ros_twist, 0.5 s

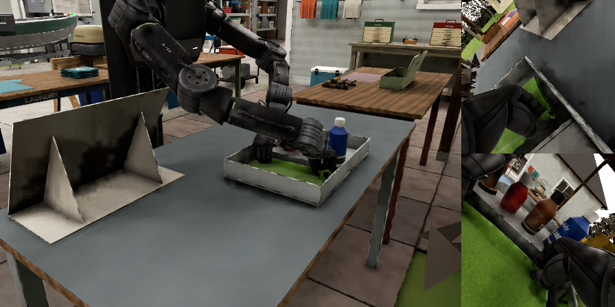R 606 -112 832, 5 20 -98, 21 95 21, 5, tips 13 34 102, 18 52 106, 3 52 105, -11 51 102, -23 52 92. L 426 -70 831, 4 20 -98, 21 96 20, 12, tips 12 -26 105, 17 -51 105, 3 -51 105, -10 -52 102, -23 -54 92. Base. Camera 735 -1053 1260, -37 85 -37, 92 39 0

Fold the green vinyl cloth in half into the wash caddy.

right_twist: {linear: {x: 0.001, y: 0.003, z: 0.000}, angular: {x: 0.00, y: 0.00, z: 0.00}}
right_gripper: {position: 0.027}
right_thumb: {thumb_x: 0.000, thumb_y: -0.017, thumb_z: 0.001}
right_index: {index_x: 0.000, index_y: 0.013, index_z: 0.000}
right_middle: {middle_x: -0.001, middle_y: 0.013, middle_z: 0.001}
right_ring: {ring_x: 0.000, ring_y: 0.013, ring_z: 0.000}
right_little: {little_x: 0.000, little_y: 0.012, little_z: 0.000}
left_twist: {linear: {x: 0.004, y: 0.010, z: 0.001}, angular: {x: 0.00, y: 0.00, z: 0.00}}
left_gripper: {position: 0.030}
left_thumb: {thumb_x: 0.002, thumb_y: 0.006, thumb_z: 0.000}
left_index: {index_x: 0.000, index_y: -0.021, index_z: 0.000}
left_middle: {middle_x: 0.000, middle_y: -0.020, middle_z: -0.001}
left_ring: {ring_x: 0.000, ring_y: -0.013, ring_z: -0.001}
left_little: {little_x: 0.000, little_y: -0.014, little_z: 0.000}
cmd_vel: {linear: {x: 0.000, y: 0.000}, angular: {z: 0.000}}
